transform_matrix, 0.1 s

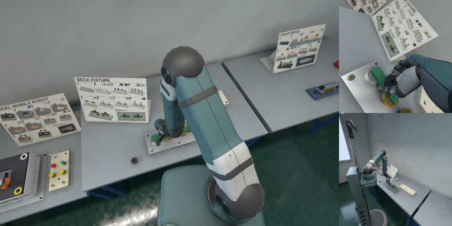R 398 233 116, -1 -3 -100, 83 56 -2, 41, tips 16 17 124, 24 73 125, 7 73 125. Base. Head 2 58. Camera 9 175 947, 53 2 -85, 3 -100 0
matrix: -0.556 0.831 -0.012 0.398 0.831 0.555 -0.026 0.233 -0.015 -0.025 -1.000 0.116; gripper: 0.041; thumb: 0.016 0.017 0.124; index: 0.024 0.073 0.125; middle: 0.007 0.073 0.125
base: 0.000 0.000 0.000
head: 0.032 1.013

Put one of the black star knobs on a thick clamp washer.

matrix: -0.549 0.836 -0.030 0.402 0.836 0.548 -0.035 0.235 -0.013 -0.044 -0.999 0.114; gripper: 0.071; thumb: 0.015 0.000 0.123; index: 0.023 0.087 0.125; middle: 0.007 0.087 0.125
head: 0.032 1.011
